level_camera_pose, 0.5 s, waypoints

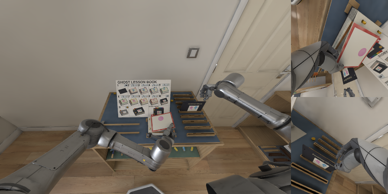R 434 485 539, 0 100 0, -2 0 100, 18, tips 16 34 134, 25 68 135, 6 68 135, -12 69 131. L 172 568 352, 49 -7 87, -14 -99 1, 0, tips 17 -42 134, 25 -59 135, 6 -57 135, -11 -46 60. Base. Head -12 41. Camera 1461, 0 66 75, 100 0 0
R609621385500600500498500600018t500500500i500500500m500500500r500500500 L543642338549493587486401501000t500500500i500500500m500500500r500500500 B500500500 E500500

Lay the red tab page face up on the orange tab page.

Rt500499500 L543642338549493587486401501004t500502500i500498500m500498500r500501501
